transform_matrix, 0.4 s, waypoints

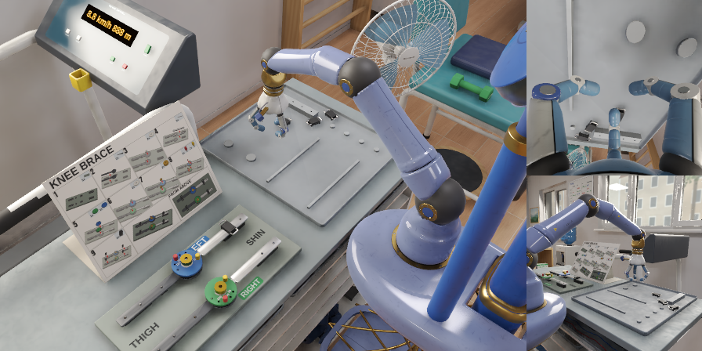R 627 -80 79, -1 1 -100, 96 -29 -1, 45, tips 0 -30 132, 27 15 132, -27 16 132. Base. Camera -133 875 1138, 44 -53 -72, -76 -65 1
matrix: 0.290 0.957 -0.009 0.627 0.957 -0.290 0.007 -0.080 0.004 -0.011 -1.000 0.079; gripper: 0.045; thumb: 0.000 -0.030 0.132; index: 0.027 0.015 0.132; middle: -0.027 0.016 0.132
base: 0.000 0.000 0.000

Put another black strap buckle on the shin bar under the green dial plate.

matrix: 0.019 1.000 0.000 0.669 1.000 -0.019 -0.003 -0.180 -0.003 0.000 -1.000 0.046; gripper: 0.046; index: 0.026 0.015 0.132; middle: -0.026 0.015 0.132
